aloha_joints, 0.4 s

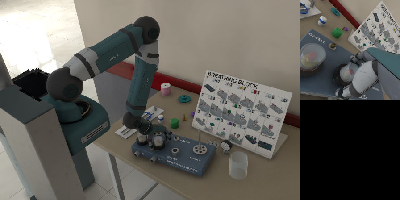R joints 15 69 136 -63 -5, 383 -71 78, 1 -5 -100, 98 -18 2, 67, tips 15 5 124, 21 87 126, 4 88 125. Torso joints 871. Base. Camera -354 -816 996, 58 61 -54, 66 -74 -12
[0.254, 1.203, 2.376, -1.105, -0.085, 0.70, 0.015, 0.005, 0.124, 0.021, 0.087, 0.126, 0.004, 0.088, 0.125, 0.871, 0.000, 0.000, 0.000]

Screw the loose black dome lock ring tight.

[0.205, 1.247, 2.384, -1.232, -0.457, 0.70, 0.015, 0.006, 0.124, 0.021, 0.088, 0.126, 0.004, 0.088, 0.125, 0.871, 0.000, 0.000, 0.000]
